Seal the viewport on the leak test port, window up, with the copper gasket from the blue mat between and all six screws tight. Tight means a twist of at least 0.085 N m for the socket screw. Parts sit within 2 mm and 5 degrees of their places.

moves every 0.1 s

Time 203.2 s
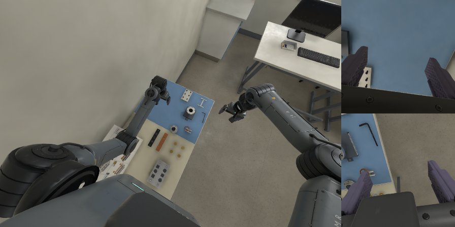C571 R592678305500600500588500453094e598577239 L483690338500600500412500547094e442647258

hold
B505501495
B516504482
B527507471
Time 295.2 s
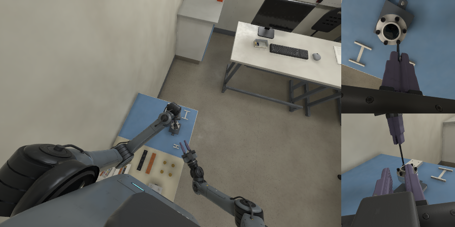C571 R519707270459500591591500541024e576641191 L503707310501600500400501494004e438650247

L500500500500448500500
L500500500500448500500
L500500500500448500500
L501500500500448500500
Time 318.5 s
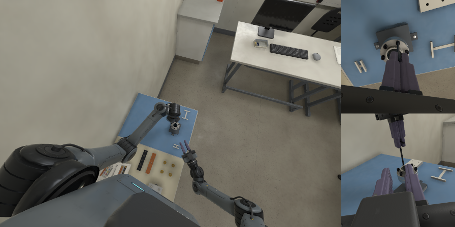C571 R519707270459500591591500541024e576641191 L503710310500600500577500564004e442648254

L499500501500554500500e503497511
L499500501500554501500e501498508
L499500501501554501500e499499504
L499500501501554500500e498500501
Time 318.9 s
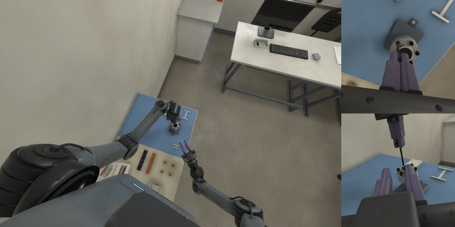C571 R519708270459500591591500541024e576641191 L503710310500600500600500497004e443648258

L500500501501554500500e498501500
L500500501501549500500e499500499
L500496501
L500493501500497500500
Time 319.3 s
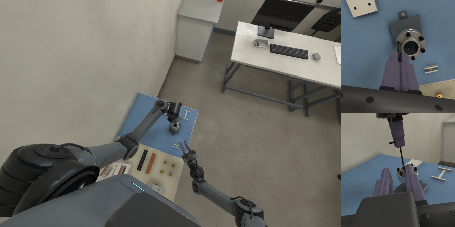C571 R519707270459500591591500541024e576641191 L503710310500600500572500431004e444648257

L500494501500471500500
L500497500500454500500
L499499499500447500500
L500499499501445500500
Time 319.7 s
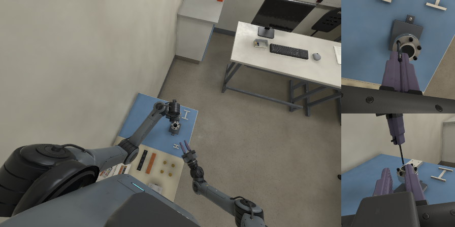C571 R519707270459500591591500541024e576641191 L503708310500600500599500484004e444649252

L500498500501445500500
L499498500500446500500
L499499500500447500500
L500499500500446500500
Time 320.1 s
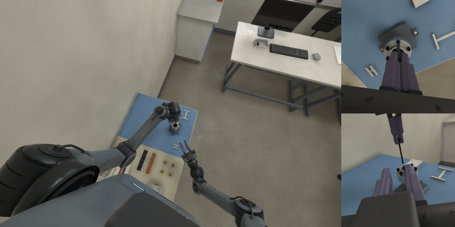C571 R519707270459500591591500541024e576641191 L503707310500600500584500554004e440649248

L500499500500446500500
L501498499500449500500
L504496494500464500500
L508494489500479500500
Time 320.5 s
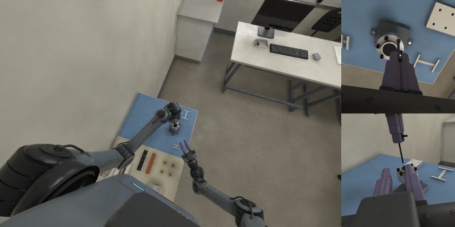C571 R519707270459500591591500541024e576641191 L504706309500600500518500598004e439650247

L511493487500485500500
L511492487500486500500
L512492486500486500500
L512493486500486500500
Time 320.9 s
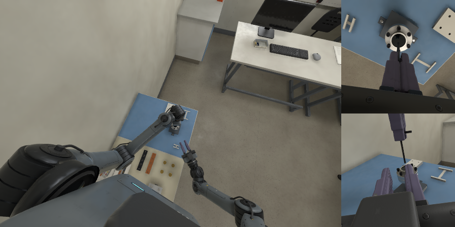C571 R519707270459500591591500541024e576641191 L509703303500600500495500600004e438650246

L511495487500487500500
L510497489500485500500
L506499493500471500500
L502500498500457500500
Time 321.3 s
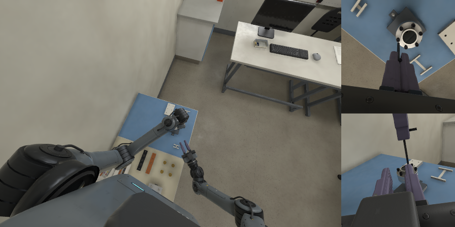C571 R519707270459500591591500541024e576641191 L512701298500600500473500596004e438650246

L500500500500451500500
L500500500500449500500
L500500500500449500500
L500500500500449500500
